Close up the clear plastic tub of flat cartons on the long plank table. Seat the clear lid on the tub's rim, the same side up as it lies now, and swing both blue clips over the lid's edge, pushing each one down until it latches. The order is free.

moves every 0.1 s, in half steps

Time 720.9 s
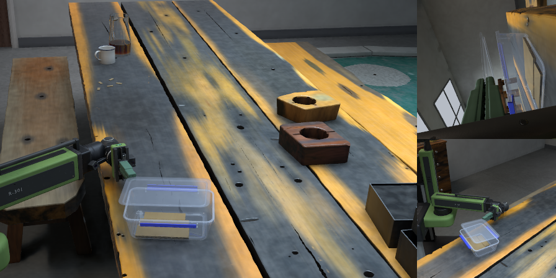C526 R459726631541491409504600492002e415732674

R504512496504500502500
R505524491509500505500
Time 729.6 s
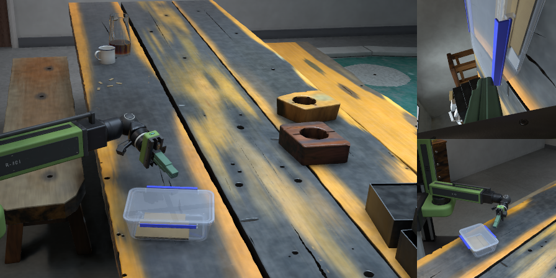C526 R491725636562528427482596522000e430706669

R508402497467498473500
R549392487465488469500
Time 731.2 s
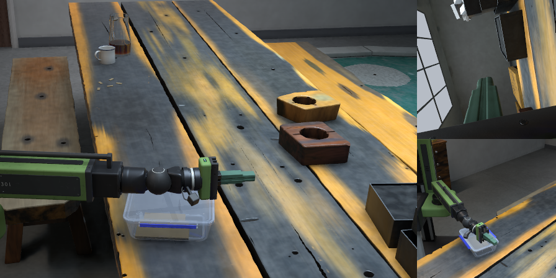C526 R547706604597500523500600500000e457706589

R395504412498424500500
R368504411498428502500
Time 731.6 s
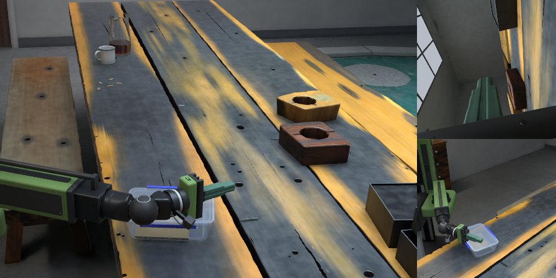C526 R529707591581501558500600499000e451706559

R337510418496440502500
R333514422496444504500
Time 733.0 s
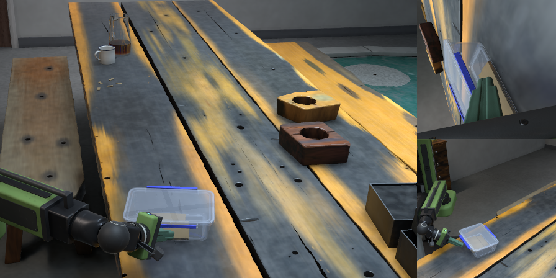C526 R491738577544548576476588459000e440706539

R499468514513500493500
R500470518513500493500
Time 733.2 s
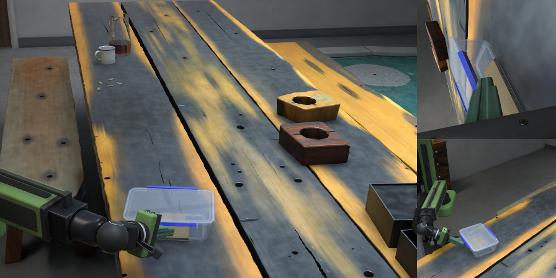C526 R491736579545544578478590461000e439706539

R500474518512500495500
R500484518506500497500
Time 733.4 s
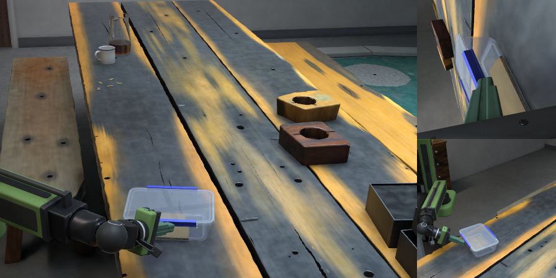C526 R491734580546541579480591465000e439706539

R501494514
R502486502506500497500
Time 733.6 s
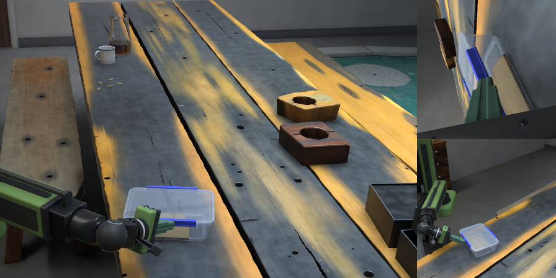C526 R491732581546539580480592466000e439706540

R503472490511500493500
R502458478517500490500
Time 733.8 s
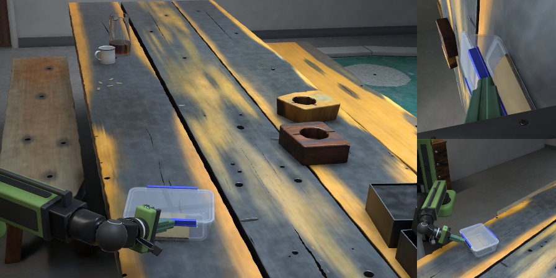C526 R492731581546537581481593468000e439706539

R499454474517500488500
R500464478513500493500
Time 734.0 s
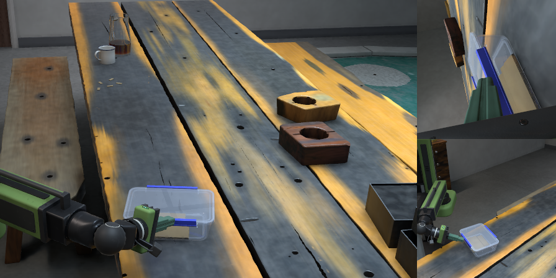C526 R492727579547532582484595473000e438706537

hold
hold
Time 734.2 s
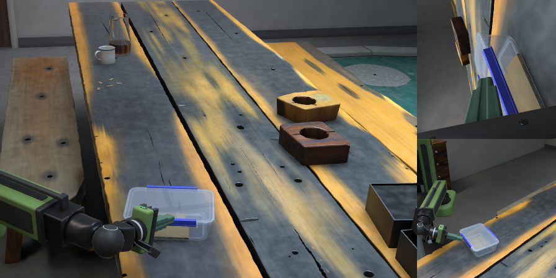C526 R492725578548529583486596475000e438706535

hold
hold
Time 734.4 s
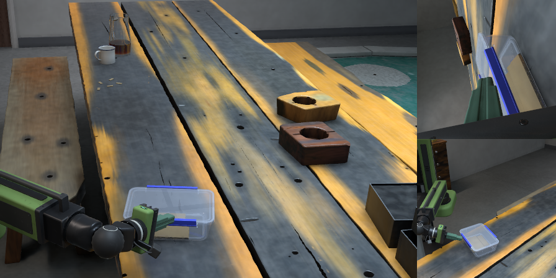C526 R492725577548528583486596476000e438706535

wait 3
R495468490511502493514
R488438477523504486527
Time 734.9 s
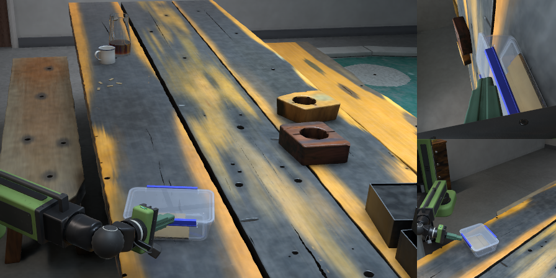C526 R491724577548527583486596477000e438706534

R478414458532510481500
R468406441534514478540
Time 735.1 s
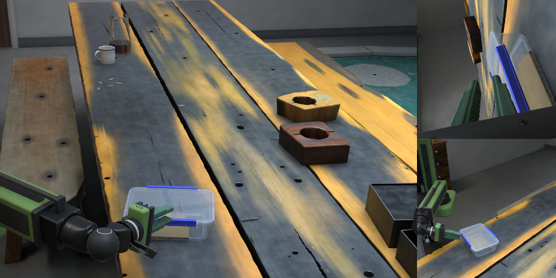C526 R491720575550520584490598482021e435706532

R456408426532518479540
R450418419528520479540
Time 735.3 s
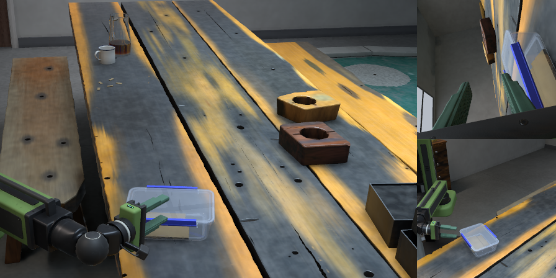C526 R487711569555507583496600494055e430706528

R459440436521516486540
R476464462513510491540
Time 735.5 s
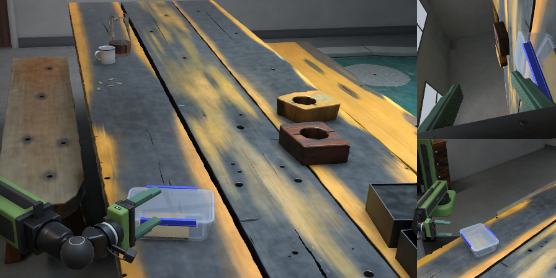C526 R483706563560499580501600500084e424706525

hold
hold
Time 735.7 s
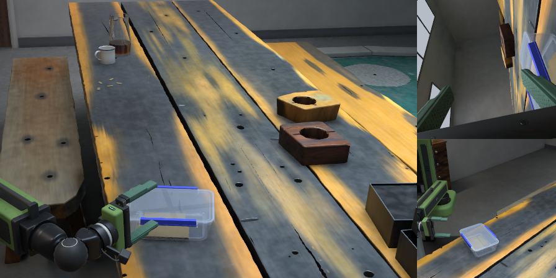C526 R482704561561497579502600503110e422706524

hold
hold
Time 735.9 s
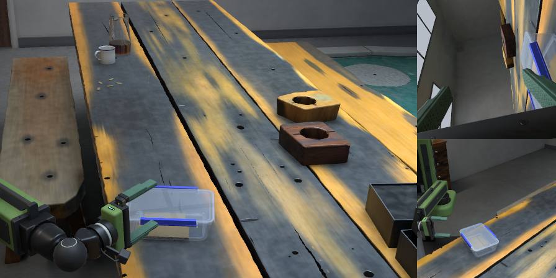C526 R482704561561496579502600503110e422706524

R500500500500500500500
hold
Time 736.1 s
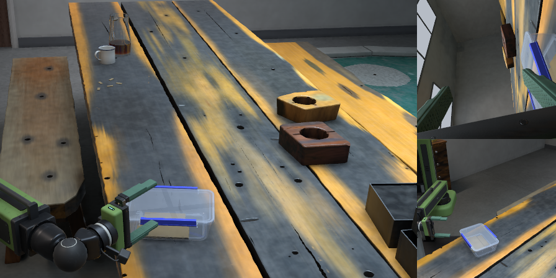C526 R482704561561496579502600503110e422706524

hold
hold
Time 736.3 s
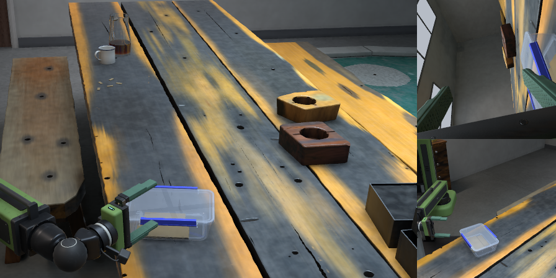C526 R482704561561496579502600503110e422706524

hold
hold
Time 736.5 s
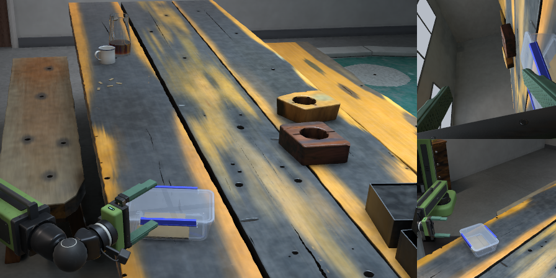C526 R482704561561496579502600503110e422706524

done
